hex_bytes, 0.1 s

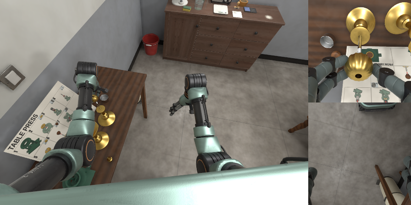R 165 675 376, 0 100 0, -100 0 -10, 126, tips 0 -75 146, 12 74 147, -12 74 147. L -332 649 443, -26 96 8, -26 1 -97, 32, tips 0 25 145, 12 -25 147, -12 -23 146. Base. Camera 1693, 0 84 54, 100 0 0

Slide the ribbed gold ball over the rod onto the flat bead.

8008008008008008000008008008008008008008008008008017FF819800800800DCB800800800800800800800800800800800800
